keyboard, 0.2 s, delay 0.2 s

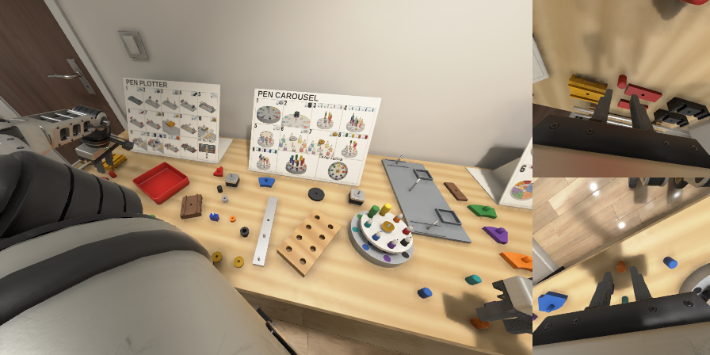R 446 434 47, 0 100 0, -90 0 43, 31. L -589 431 490, -40 91 5, -12 0 -99, 31. Base. Head 40 45. Camera 1268, 0 71 71, 100 0 0

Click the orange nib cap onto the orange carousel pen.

R> f15
